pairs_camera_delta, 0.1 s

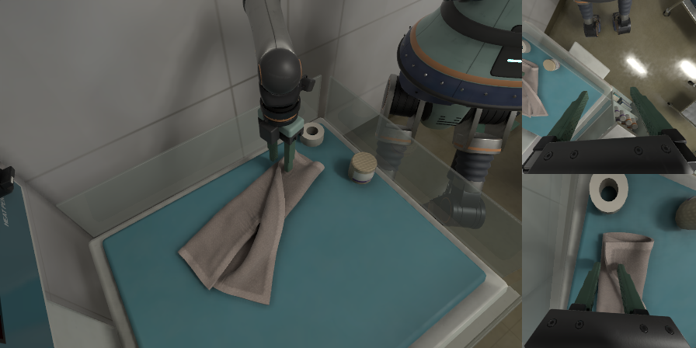R 43 -29 675, 6 57 82, 71 55 -44, 32. L 444 -102 366, 7 58 81, 97 14 -18, 80. Camera 573, -7 -58 -81

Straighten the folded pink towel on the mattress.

R: position x=-2 y=-7 z=-10 | L: position x=+0 y=+0 z=+0
